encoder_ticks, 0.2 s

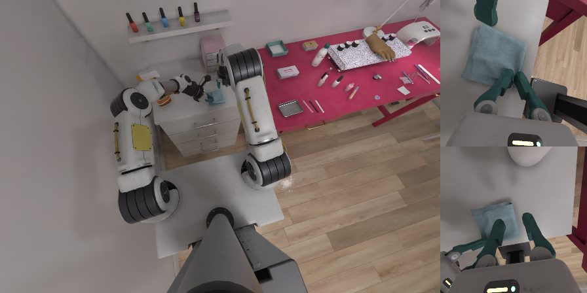R joints -6 53 -12 76 14 42 -10, 598 -196 71, 17 0 -98, 0 -100 0, 30. L joints 3 72 37 68 7 39 -83, 544 -111 39, -2 -64 -77, -100 -5 7, 2. Torso joints 606. Camera -2 -15 722, 35 -10 -93, -26 -96 0
1984,2656,1917,2910,2203,2524,1938,30,2079,2871,2471,2817,2131,2490,1107,2,606

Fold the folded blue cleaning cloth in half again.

1984,2656,1917,2910,2203,2524,1938,30,2079,2865,2471,2826,2133,2482,1113,0,606
